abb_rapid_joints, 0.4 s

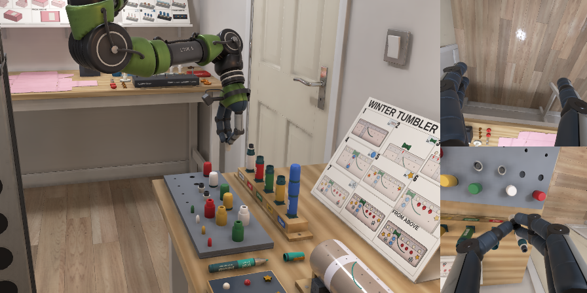R joints -21 3 89 -31 -98 -81, 465 -111 139, -3 15 -99, -16 98 15, 2, tips 0 -10 144, 12 10 146, -12 10 146. L joints 65 32 64 -38 -110 -74, 253 741 238, 0 0 -100, -100 0 0, 126, tips 0 75 145, 12 -74 147, -12 -74 147. Torso joints 841. Base. Camera 22 -1178 519, 34 88 -33, 93 -36 2
T_ROB_R: MoveAbsJ [-20.9,3.5,88.8,-30.9,-98.0,-81.2], vmax, fine, tool0;
T_ROB_R: g_MoveTo 2.2;
T_ROB_R: Set_thumb [0.0,-9.6,143.9];
T_ROB_R: Set_index [11.5,9.8,146.1];
T_ROB_R: Set_middle [-11.5,9.5,146.2];
T_ROB_L: MoveAbsJ [64.9,31.5,64.0,-38.3,-110.2,-73.9], vmax, fine, tool0;
T_ROB_L: g_MoveTo 126.1;
T_ROB_L: Set_thumb [0.0,75.2,145.4];
T_ROB_L: Set_index [11.5,-74.1,146.5];
T_ROB_L: Set_middle [-11.5,-74.1,146.5];
Set_torso [841.5];
Set_base [0.0,0.0,0.0];

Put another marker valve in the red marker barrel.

T_ROB_R: MoveAbsJ [-14.5,10.1,81.2,-29.7,-93.0,-86.5], vmax, fine, tool0;
T_ROB_R: g_MoveTo 0.0;
T_ROB_R: Set_thumb [0.0,-4.0,142.1];
T_ROB_R: Set_index [11.5,2.3,143.2];
T_ROB_R: Set_middle [-11.5,2.9,143.5];
T_ROB_L: MoveAbsJ [65.0,31.5,64.0,-38.3,-110.2,-73.9], vmax, fine, tool0;
Set_base [0.0,0.1,0.0];
